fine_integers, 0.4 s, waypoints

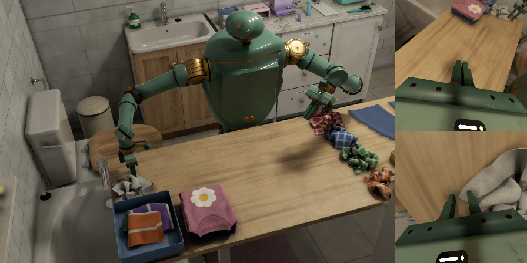R 334 -610 15, 6 0 -100, 100 6 6, 28. L 475 129 227, 29 -71 -65, -93 -38 0, 3. Base. Camera 1690 -587 1243, -77 16 -62, 26 96 -7
33414,-61046,1500,21320,22535,637,2833,47527,12911,22709,20696,-13868,9542,293,0,0,0

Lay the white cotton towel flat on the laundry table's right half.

33549,-60982,1470,21478,22496,592,2833,47552,12928,22694,20694,-13864,9539,646,16,-1,-1
